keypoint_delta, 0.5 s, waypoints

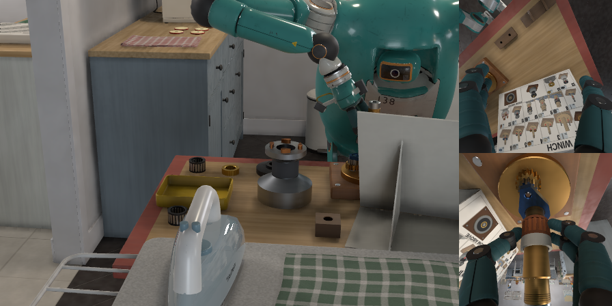R 323 487 1386, 48 86 -17, 33 0 95, 34, tips 0 -26 145, 12 25 146, -12 25 147. L 629 307 1324, 0 100 0, 70 0 -72, 126, tips 0 75 145, 12 -74 147, -12 -74 147. Camera 610, 0 35 94, 100 0 0

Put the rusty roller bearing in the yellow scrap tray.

R500382500505499515495499487t500514496i500492498m500490498 L500500500
